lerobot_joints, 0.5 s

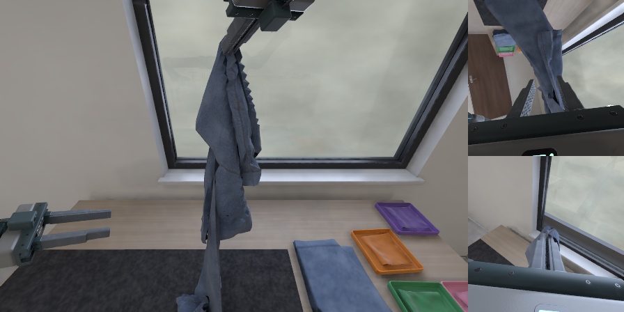R joints 134 30 -88 109 -96 65 62, 609 11 847, 75 42 -50, 48 -88 -1, 4. L joints 86 96 -101 123 159 -35 -90, 470 324 467, 42 -86 -30, 90 42 5, 49. Torso joints 918. Base. Head 0 32. Camera 145 2 865, 85 0 -53, 0 -100 0
{"right_j1.pos": 133.7, "right_j2.pos": 29.8, "right_j3.pos": -87.5, "right_j4.pos": 108.7, "right_j5.pos": -96.5, "right_j6.pos": 65.5, "right_j7.pos": 62.4, "right_grip.pos": 3, "left_j1.pos": 85.9, "left_j2.pos": 96.3, "left_j3.pos": -101.1, "left_j4.pos": 123.5, "left_j5.pos": 159.5, "left_j6.pos": -34.9, "left_j7.pos": -90.3, "left_grip.pos": 39, "t1.pos": 917.5, "forward.pos": 0.0, "left.pos": 0.0, "turn_left.pos": 0.0, "pan.pos": 0.0, "tilt.pos": 31.6}

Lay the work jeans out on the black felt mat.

{"right_j1.pos": 139.0, "right_j2.pos": 21.0, "right_j3.pos": -92.6, "right_j4.pos": 104.1, "right_j5.pos": -99.1, "right_j6.pos": 78.1, "right_j7.pos": 79.2, "right_grip.pos": 5, "left_j1.pos": 112.9, "left_j2.pos": 98.4, "left_j3.pos": -129.8, "left_j4.pos": 124.4, "left_j5.pos": 164.4, "left_j6.pos": -32.3, "left_j7.pos": -97.4, "left_grip.pos": 39, "t1.pos": 914.8, "forward.pos": 0.0, "left.pos": -0.1, "turn_left.pos": 0.0, "pan.pos": 0.0, "tilt.pos": 31.7}
